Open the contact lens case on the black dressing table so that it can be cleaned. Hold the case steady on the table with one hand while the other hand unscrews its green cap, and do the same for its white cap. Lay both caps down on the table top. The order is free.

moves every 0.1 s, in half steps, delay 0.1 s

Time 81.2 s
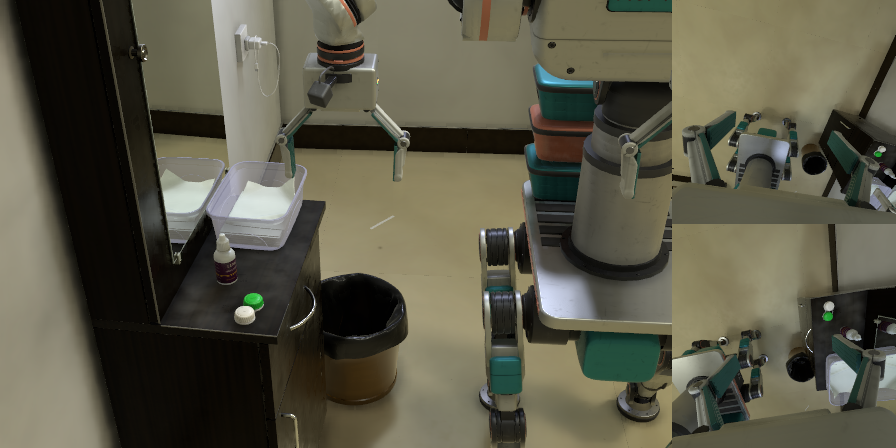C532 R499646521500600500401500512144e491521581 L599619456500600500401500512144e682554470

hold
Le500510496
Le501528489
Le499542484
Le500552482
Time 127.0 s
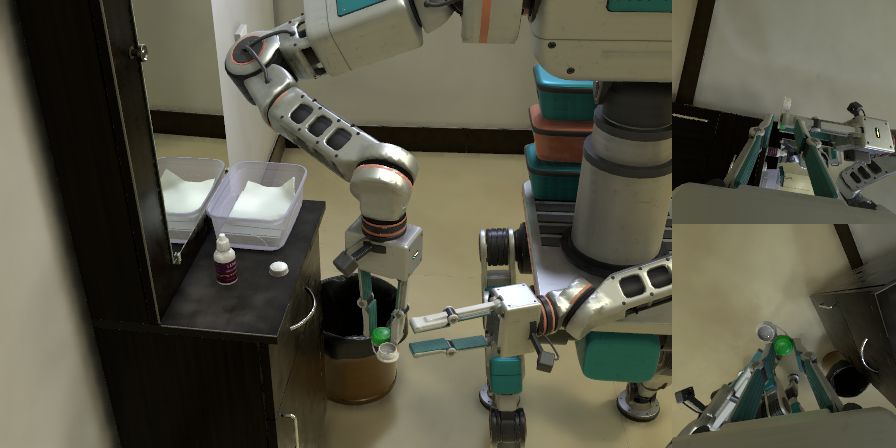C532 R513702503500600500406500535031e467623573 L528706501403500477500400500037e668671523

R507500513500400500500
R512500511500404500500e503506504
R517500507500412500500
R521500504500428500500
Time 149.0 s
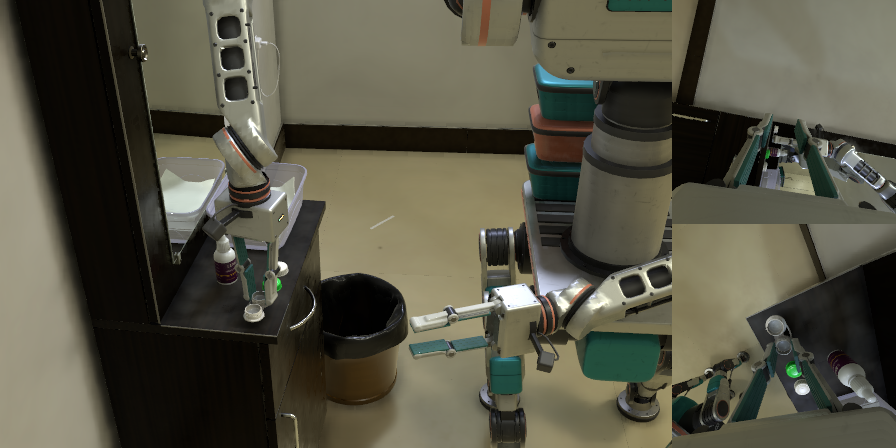C532 R462703530501600500409501541025e464563571 L528706501403500477500400500041e668671523

R485512508502510501500
R494512503
R499510502
R500508500
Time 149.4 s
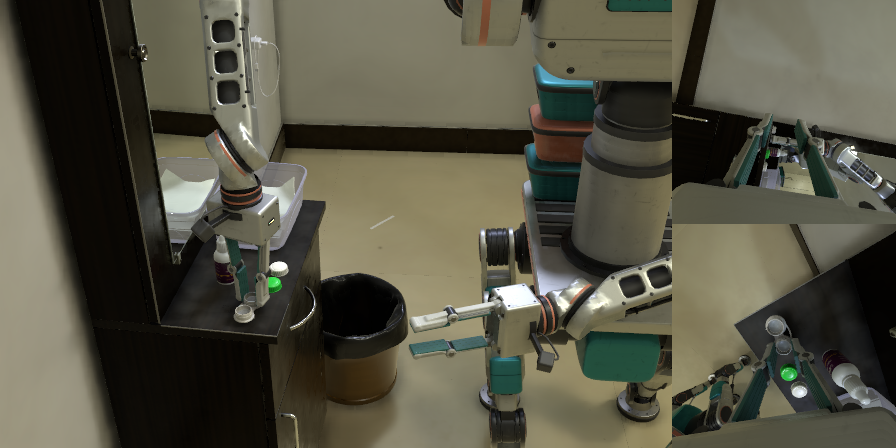C532 R460705531500600500411500545025e464565571 L528706501403500477500400500041e668671523

R500506500500500500514
R500504500
hold
hold
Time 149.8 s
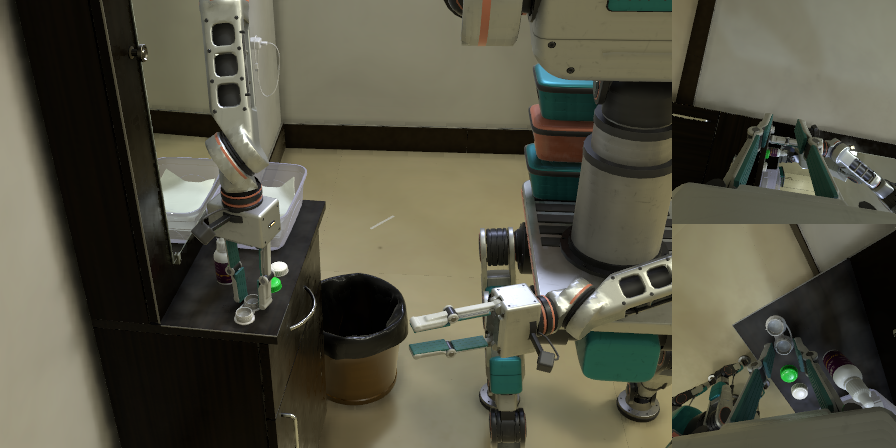C532 R460705531500600501411500545040e463566571 L528706501403500477500400500041e668671523

hold
hold
hold
hold
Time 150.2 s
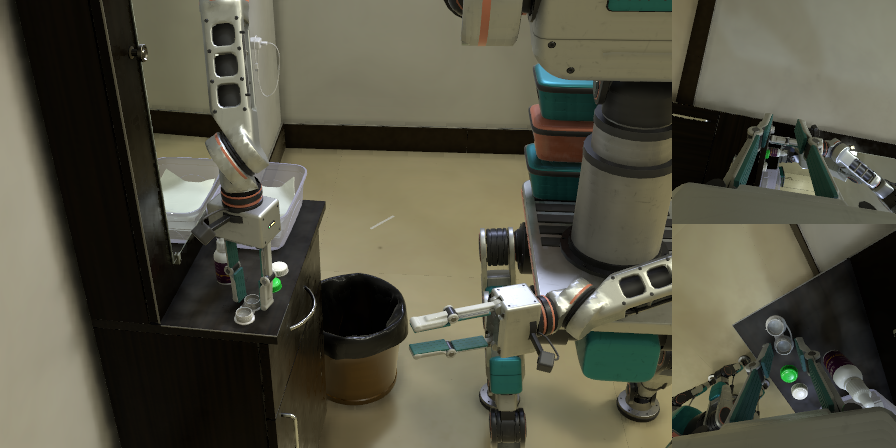C532 R460705531500600500411500545040e463566571 L528706501403500477500400500041e668671523

R500482500 L512494504500500500540
R500462500 L526486507
R500434500 L540480510
R503416499500500500540 L548474511
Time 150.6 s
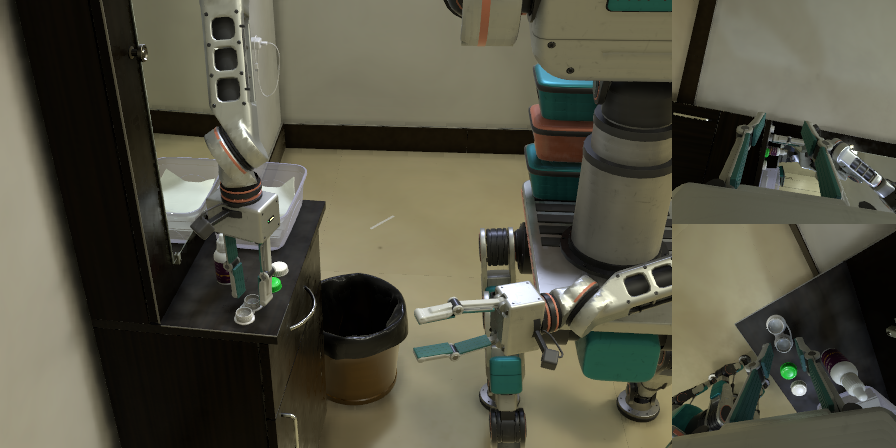C532 R460700531500600500411500545040e465561570 L531704502403500477500400500081e673673524

R508402497 L553474512
R521396495500500500500 L554472512
R545400487 L554472512
R564410481 L553472514
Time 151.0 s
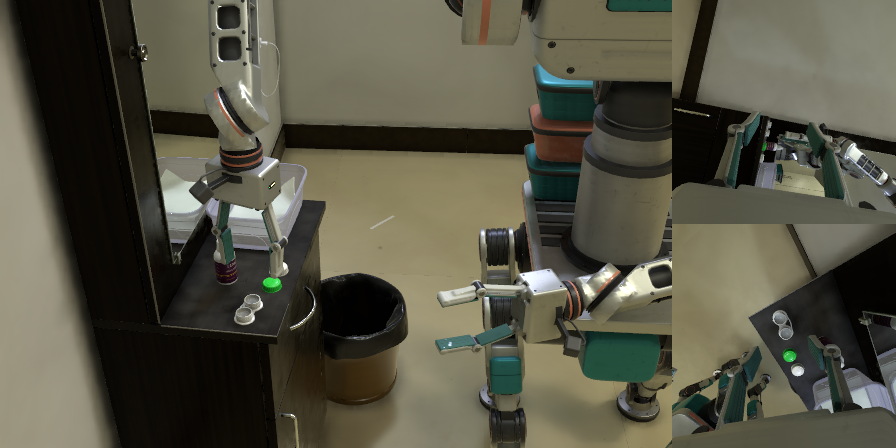C532 R463684530499600500411500545080e471545572 L540700504403500477500400500081e684676528

R571430480 L547476509
R564448481 L538480509
R544470489 L524486506
R523486494
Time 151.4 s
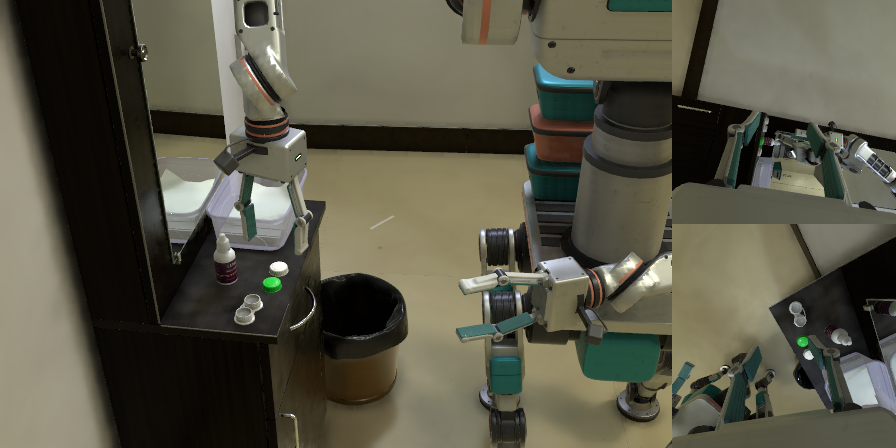C532 R474674527499600500411499545080e477536570 L547697505403500477500400500081e692678532

hold
hold
hold
hold
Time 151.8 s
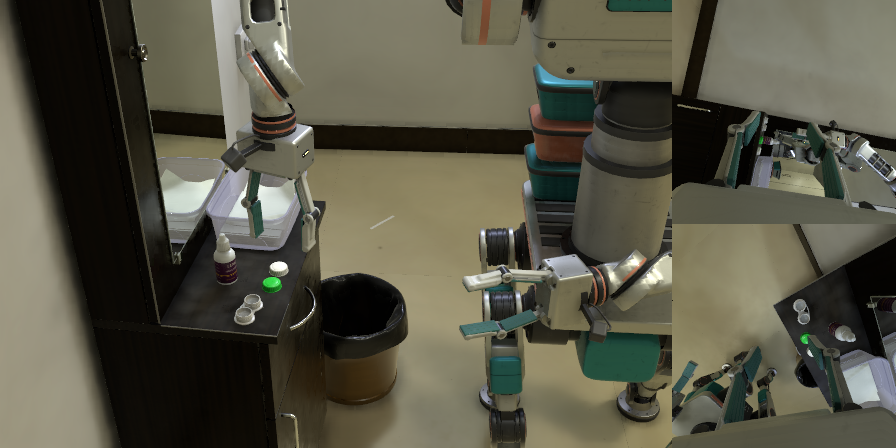C532 R475673526500600500411500545080e478535570 L548696506403500477500400500081e693678532

hold
hold
hold
hold
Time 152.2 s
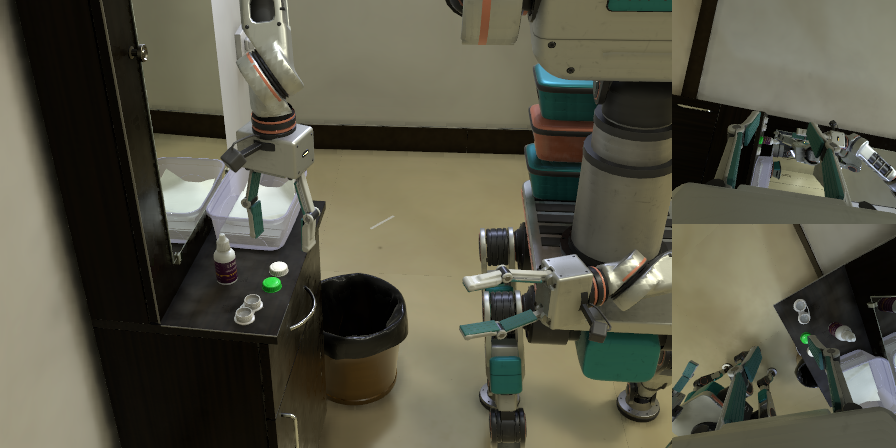C532 R475673526500600500411500545080e478535570 L548696506403500477500400500081e693678532

hold
hold
hold
hold
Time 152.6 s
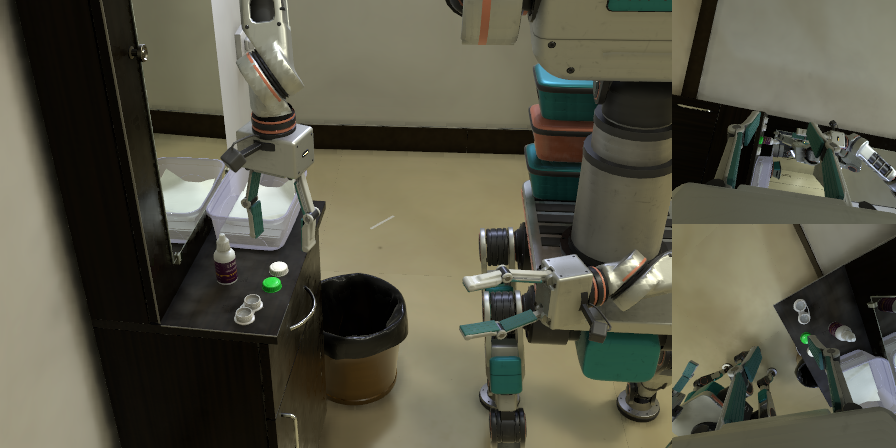C532 R475673526500600500411500545080e478536570 L548696506403500477500400500081e693678532

hold
hold
hold
hold
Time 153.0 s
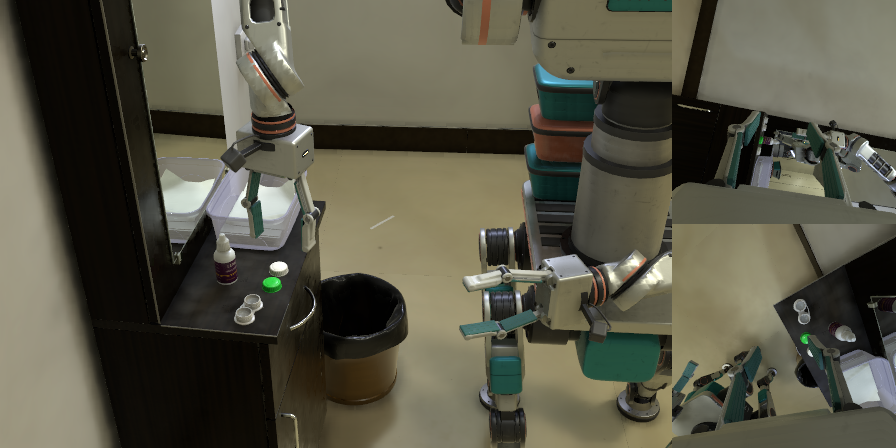C532 R475673526500600500411500545080e478536570 L548696506403500477500400500081e693678532

hold
hold
hold
hold
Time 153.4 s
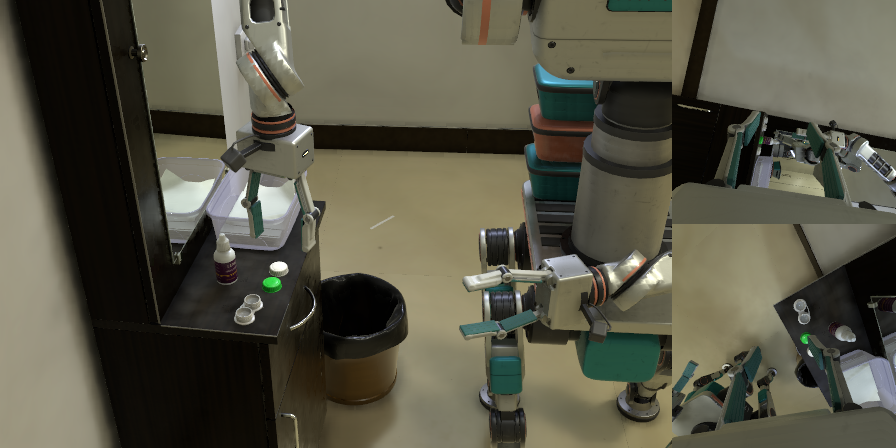C532 R475673526500600500411500545080e478536570 L548696506403500477500400500081e693678532

done
